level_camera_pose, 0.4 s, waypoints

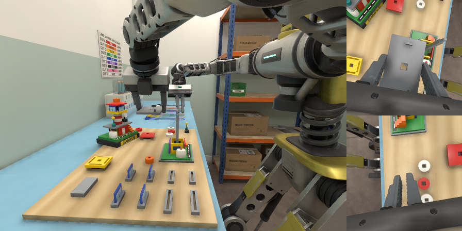R 34 148 775, 4 87 -50, -100 0 -9, 10. L -64 88 494, 2 87 49, 100 0 -5, 63. Base. Camera 274, 0 22 98, 100 0 0
R508537444504587450400500491010 L484522373502587549600500495063 B500500500

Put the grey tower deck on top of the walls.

L502521389503587550600500494053
